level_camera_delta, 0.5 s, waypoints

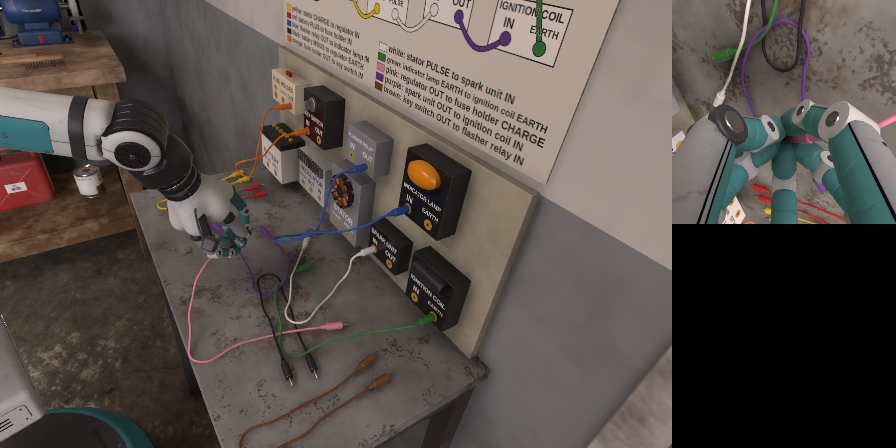R -151 459 565, 35 89 30, -83 15 54, 7, tips 0 -10 145, 12 -8 145, 5 14 145, -5 8 144, -10 -4 144. Base. Camera 553, 3 59 80, 100 -5 0

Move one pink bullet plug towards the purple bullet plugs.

R473541522501482499493t500504498i491507495m497490495r503495497l506502497 B500500500
